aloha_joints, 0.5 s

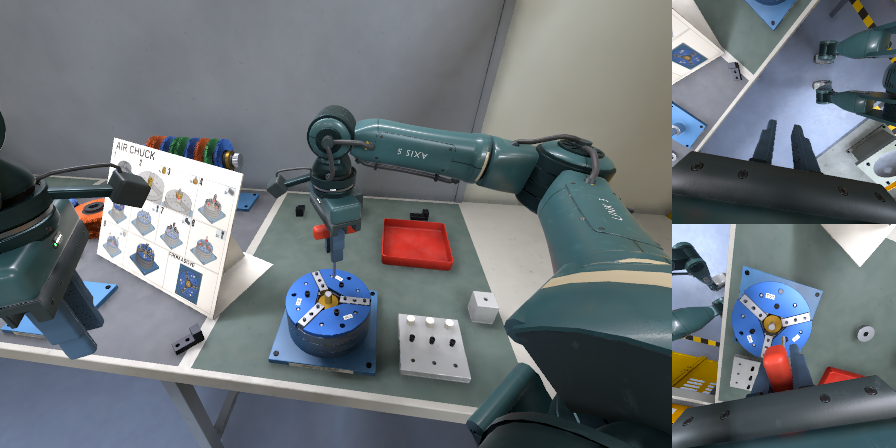R joints 87 63 -80 107 -89 98 -30, 436 -303 173, 0 0 -100, 96 -27 0, 17. L joints 123 19 -106 101 -60 81 -31, 399 30 259, 0 0 -100, -96 27 0, 22. Torso joints 421. Base. Head -37 34. Camera 100 -53 517, 66 -50 -57, -60 -80 0
[2.151, 0.336, -1.856, 1.761, -1.047, 1.411, -0.538, 0.20, 1.520, 1.095, -1.394, 1.868, -1.557, 1.708, -0.521, 0.16, 0.421, 0.000, 0.000, 0.000, -0.648, 0.602]

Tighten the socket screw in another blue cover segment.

[2.152, 0.336, -1.855, 1.761, -1.045, 1.413, -0.538, 0.20, 1.529, 1.055, -1.400, 1.875, -1.557, 1.697, -1.270, 0.00, 0.420, 0.000, 0.000, 0.000, -0.647, 0.602]
